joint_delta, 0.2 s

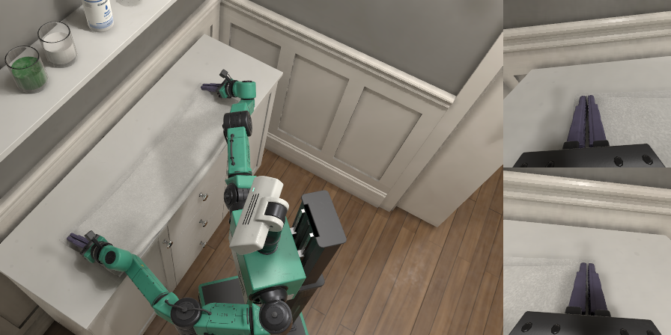R joints 22 111 -131 63 97 59 -122, 57 -827 19, 61 -62 -50, -71 -71 0, 3. L joints 79 -11 -104 51 28 -19 -113, 629 -254 17, 64 -64 -42, -71 -71 0, 4. Torso joints 625. Camera 333 463 1517, -21 -49 -85, -96 25 9

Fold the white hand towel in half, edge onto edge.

R501493497492498498507497 L502490492485517504492498
